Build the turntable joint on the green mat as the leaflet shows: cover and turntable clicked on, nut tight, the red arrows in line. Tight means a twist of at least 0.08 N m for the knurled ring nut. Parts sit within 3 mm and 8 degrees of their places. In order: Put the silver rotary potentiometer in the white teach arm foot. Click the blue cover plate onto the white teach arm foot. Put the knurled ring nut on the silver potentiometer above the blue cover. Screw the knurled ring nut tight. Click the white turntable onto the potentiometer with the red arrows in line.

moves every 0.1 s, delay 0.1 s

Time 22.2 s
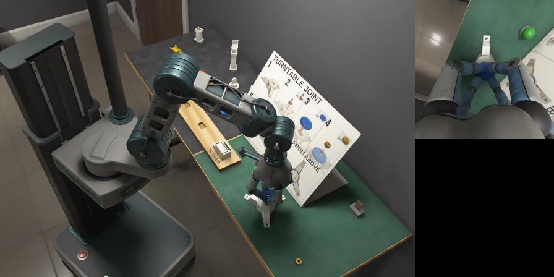C549 R543764427500600500596500528028t500478656i523500656m500525657r477500657e480669445

R499505501
R500505500
R500505499
R499505499
R499505500
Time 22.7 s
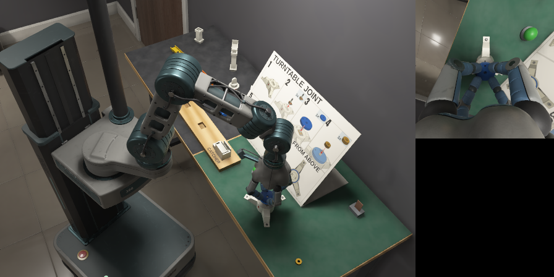C549 R543767427500600500596500528028t500478656i523500656m500525657r477500657e481669445

R500505500
R500505500
R500505500
R500505499
R500505499
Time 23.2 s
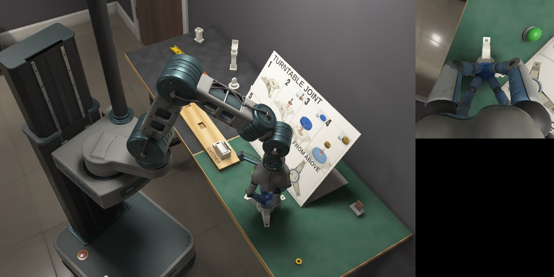C549 R543770427500600500596500528028t500478656i523500656m500525657r477500657e482669444

R500505500
R500505500
R499506500
R499506500
R500500500
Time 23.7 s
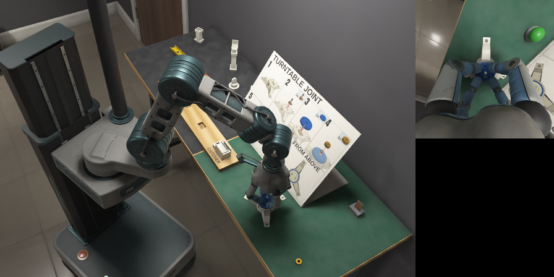C549 R543772427501600500596500528028t500478656i524500656m500525657r477500657e483670444

hold
hold
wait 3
R499500500
R499498500
R499497500
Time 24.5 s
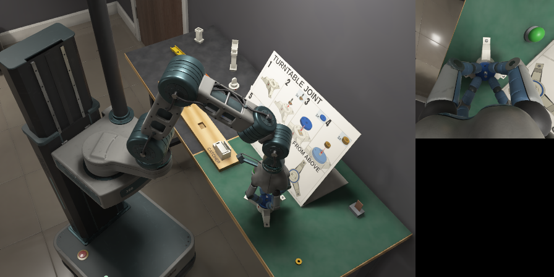C549 R543772427500600500596500528028t500478656i523500656m500525657r477500657e483670444

R500498500500501500500
hold
R500502500
R500504500
R500505500
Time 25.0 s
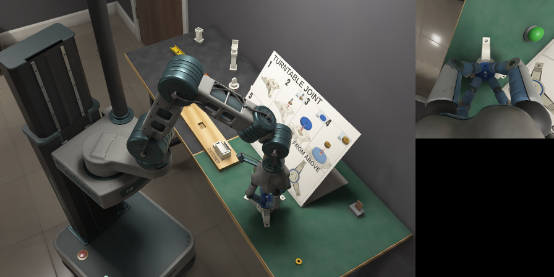C549 R543771427500600500596500527028t500478656i523500656m500525657r477500657e483670444

R500505500
hold
R501500500
R500500500
hold
